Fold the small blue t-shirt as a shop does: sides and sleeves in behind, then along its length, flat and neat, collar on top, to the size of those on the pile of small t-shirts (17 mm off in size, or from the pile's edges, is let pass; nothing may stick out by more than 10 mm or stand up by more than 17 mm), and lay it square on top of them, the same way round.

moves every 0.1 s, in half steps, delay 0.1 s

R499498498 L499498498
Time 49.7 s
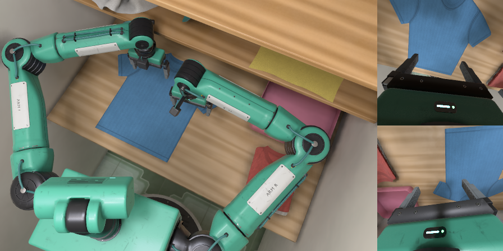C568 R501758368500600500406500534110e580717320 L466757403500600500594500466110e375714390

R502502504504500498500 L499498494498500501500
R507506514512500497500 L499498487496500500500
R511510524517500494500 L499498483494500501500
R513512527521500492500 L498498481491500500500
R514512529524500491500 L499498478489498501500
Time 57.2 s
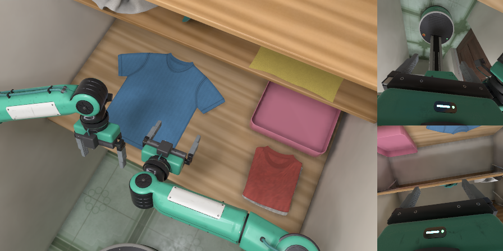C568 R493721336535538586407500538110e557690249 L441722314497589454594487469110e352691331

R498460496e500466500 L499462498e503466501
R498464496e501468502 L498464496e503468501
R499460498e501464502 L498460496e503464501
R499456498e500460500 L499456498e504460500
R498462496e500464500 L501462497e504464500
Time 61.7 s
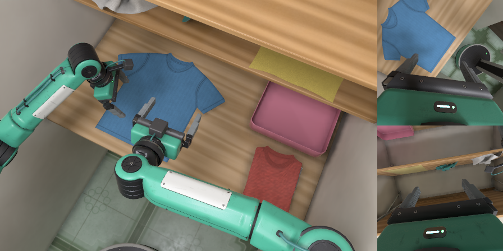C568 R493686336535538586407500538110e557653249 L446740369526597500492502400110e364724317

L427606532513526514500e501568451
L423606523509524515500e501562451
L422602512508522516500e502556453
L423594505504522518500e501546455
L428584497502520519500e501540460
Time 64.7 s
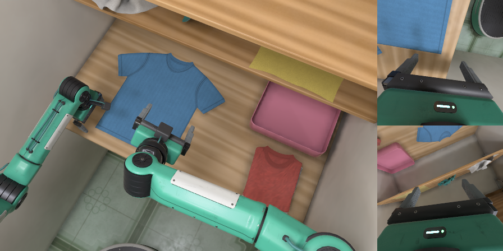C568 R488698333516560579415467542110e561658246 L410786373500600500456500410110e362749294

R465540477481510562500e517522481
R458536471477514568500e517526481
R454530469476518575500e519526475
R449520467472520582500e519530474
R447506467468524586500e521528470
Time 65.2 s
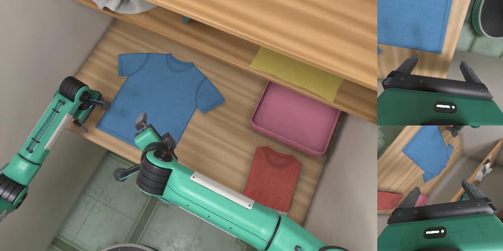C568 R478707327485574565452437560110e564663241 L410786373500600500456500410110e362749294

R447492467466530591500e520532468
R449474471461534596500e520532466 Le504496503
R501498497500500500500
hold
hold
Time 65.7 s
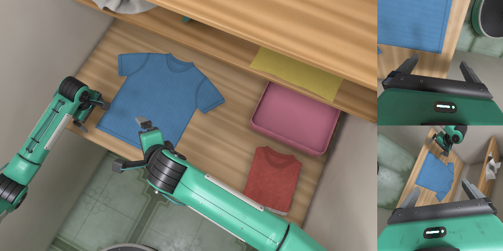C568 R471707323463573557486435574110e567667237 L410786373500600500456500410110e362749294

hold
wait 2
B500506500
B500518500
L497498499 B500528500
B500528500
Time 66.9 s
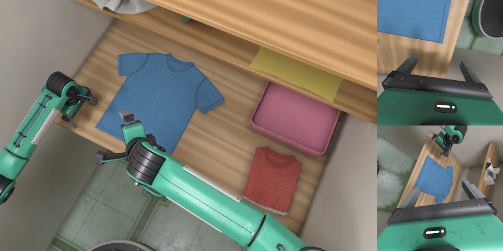C568 R462707327463573557487434574110e557667240 L401786376500600500455500410110e352749298

hold
hold
hold
hold
hold
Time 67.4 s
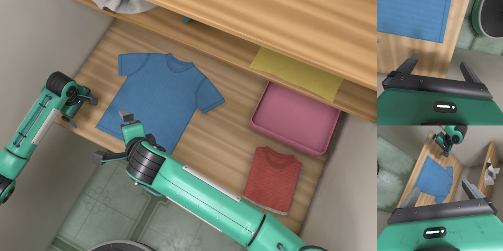C568 R460707327463573557486435574110e557667241 L399786377500600500456500410110e351749298

R491506504496502515500
R476514514491504528500
R474520519489506532500
R475520518489506534500
R476518516489508534500
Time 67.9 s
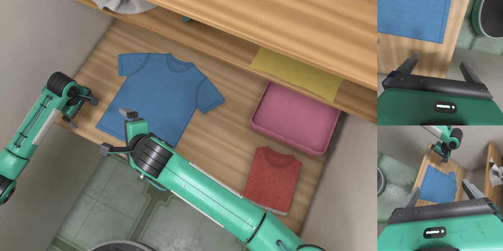C568 R456710331451568554501439579110e556673242 L399786377500600500456500410110e351749298

R479514517491508533500
R482512517491508533500
R484512518491510533500
R485510520491510533500
R488510521491512533500
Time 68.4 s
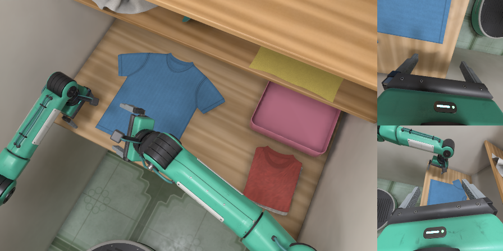C568 R451715337434554552528453584110e554686242 L399786377500600500456500410110e351749298

R492508521491512533500
R494506520493512532500
R498506523492514530500e491532500
R500506524492514530500
R502506523492516530500
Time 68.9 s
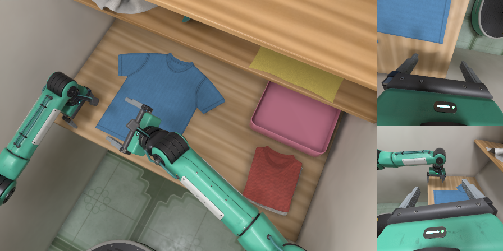C568 R450717344427538557550472582110e552696242 L399786377500600500456500410110e351749298

R507504523492516530500
R509504524493516532500
R512506525493518532500
R514506524492518530500
R518504525494518529500
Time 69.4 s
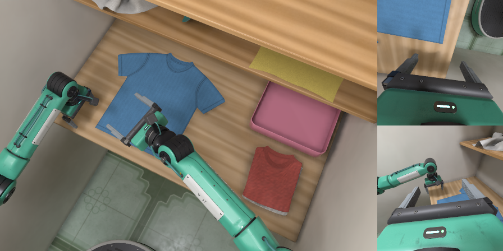C568 R454719351428521566567496574110e549706240 L399786377500600500456500410110e351749298

R520506524494518529500
R523506525491520528500
R526508523491520528500
R529510524493520528500
R530512521493520528500
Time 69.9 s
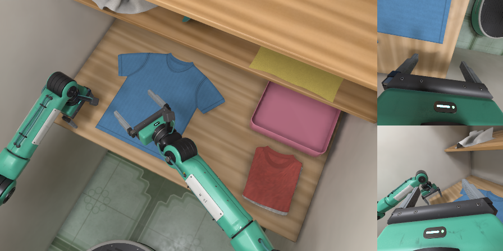C568 R461723359437508577577521560110e547712238 L399786377500600500456500410110e351749298

R532510520493520528500
R535512519493522528500
R537514518493522528500
R540516519493522528500
R541518516493522528500
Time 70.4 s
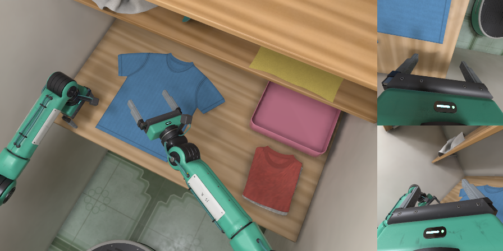C568 R471727365453499588578545543110e546714237 L399786377500600500456500410110e351749298

R542518513492522526500
R544520513492524526500
R545522512492524526500
R545522510492522526500
R545524507494522525500
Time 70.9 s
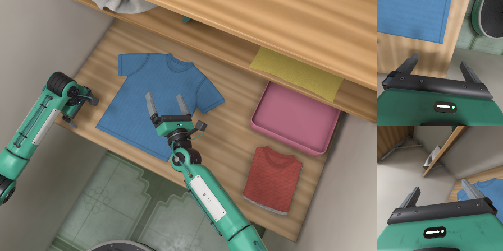C568 R483733369473497596571567522110e545719236 L399786377500600500456500410110e351749298

R546526505492524526500e490516498
R550526503492524526500e493512499
R551528500494524525500e490516498
R550532498494524525500e487522495
R545528497493524523500
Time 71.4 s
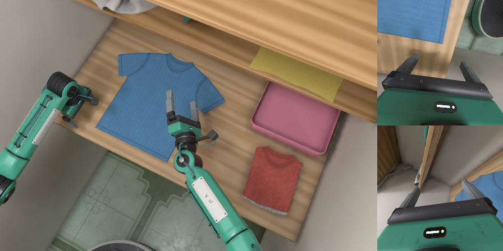C568 R497741370495499600555583503110e543723234 L400786377500600500456500410110e351749298

R527518496496514515500
hold
R499498498500502500500
hold
hold
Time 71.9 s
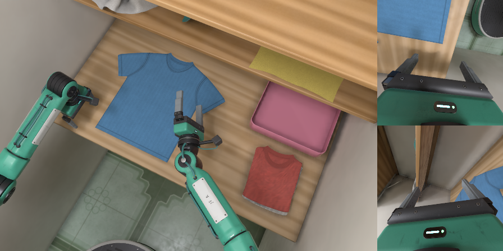C568 R501744370502501600550587498110e542725233 L399786377500600500456500410110e351749298

hold
hold
R497496499
hold
R497496499
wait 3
R520512495496510511500
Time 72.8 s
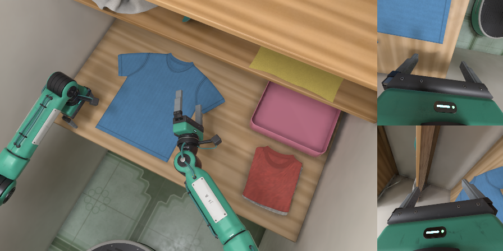C568 R500744370502501600550587498110e542725234 L400786377500600500456500410110e351749298

R540528492494520520500
R549536490494524525500
R548534489494524525500
R544534486491524524500
R544536481492526526500
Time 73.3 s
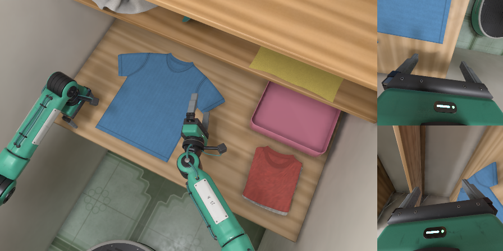C568 R511752368520509598530594485110e540728231 L400786377500600500456500410110e351749298

R542536480494526525500e490512498
R541536479493526523500
R541534479493526523500
R537538476494524525500
R534536473494524525500
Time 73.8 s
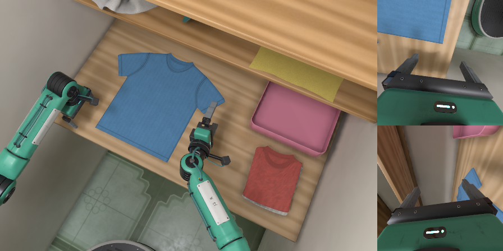C568 R524764363540524589500597474110e538733229 L399786377500600500456500410110e351749298

R531534472493526523500
R530534470493526523500
R528536469493526523500
R525534468495526522500
R522534467495526522500
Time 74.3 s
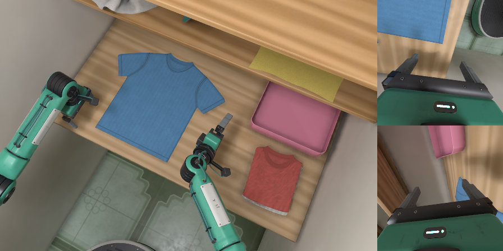C568 R532774355553539575472592472110e535737226 L399786377500600500456500410110e351749298

R520532466493526523500
R517530466494526525500
R514528465494526525500
R512526465493526523500
R508526465493526523500e491508504
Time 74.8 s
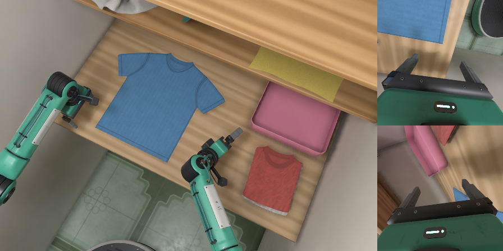C568 R537783346558556559446581477110e532741224 L400786377500600500456500410110e351749298

R505524464495526522500e491508504
R503522465495526522500
R499520465494526525500
R497518466494526525500
R494514468493526523500
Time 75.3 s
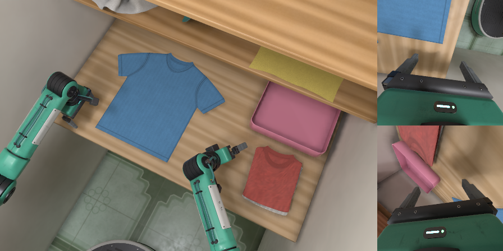C568 R537789337556572541425565489110e529743223 L400786377500600500456500410110e351749298

R491510467493526523500
R487508468494526525500
R486506469494526525500
R484504470494524525500
R482498471494524525500
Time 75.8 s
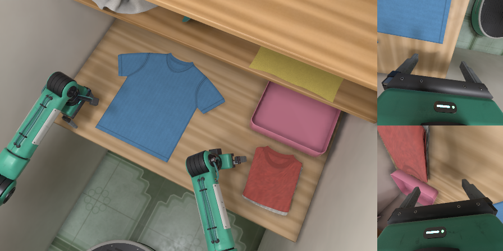C568 R534792329545586524411545506110e526746223 L399786377500600500456500410110e351749298

R478494473494524525500
R476490476494524525500
R474484477494524525500
R472478478492524526500
R470474479492522526500
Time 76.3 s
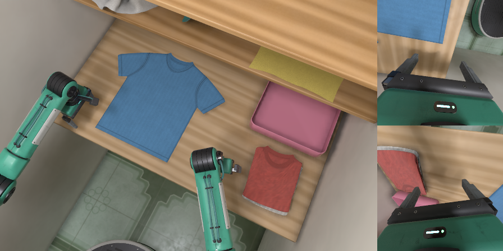C568 R527789322527596510406523525110e522748224 L399786377500600500456500410110e351749298

R469468481492522526500
R466464480493522528500
R466454483493520528500
R468452484494518525500
R479468492497512517500
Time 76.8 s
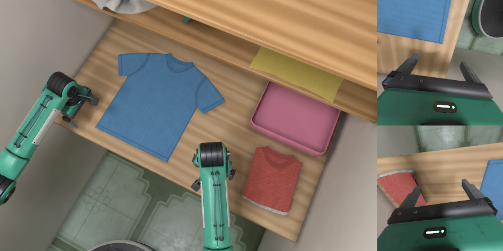C568 R519778318503600501409502542110e518749227 L399786377500600500456500410110e351749298

R493490494
R499498498 L499498498
hold
hold
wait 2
R499500498
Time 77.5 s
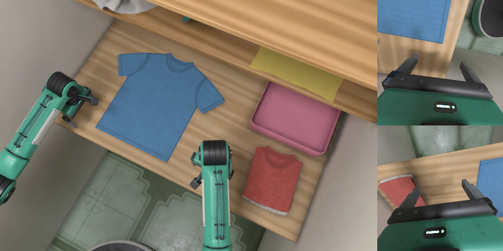C568 R518777317500600500410500544110e517749228 L399786377500600500456500410110e351749298

hold
hold
hold
R488502503500486500491 L501500497500500500491
R475506512500470500482 L504502498500500500482
R466508518500464500500 L506504499
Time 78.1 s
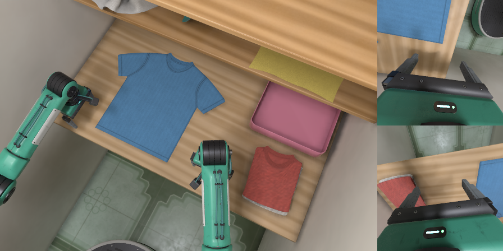C568 R516778318500600500407500537094e518749229 L400786377500600500456500410093e352749298

R462508522500466500491 L508506498500500500491
R456510525500466500500 L507508497
R453514527500466500491 L507510497500500500491
R451516527502464499500 L510512498
R449518528502464499492 L512512497502500499492
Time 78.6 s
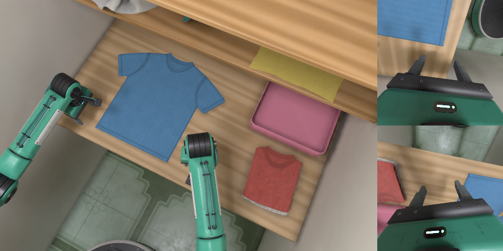C568 R505782325500600499400500505074e515747235 L402789377500600499456499410074e354749298

R449520528500466500500 L512512497
R451522527500466500491 L509514496500500500491
R451524527500466500500 L508516498
R455526526500466500491 L508518498500500500491
R458526524501464502500 L508520498
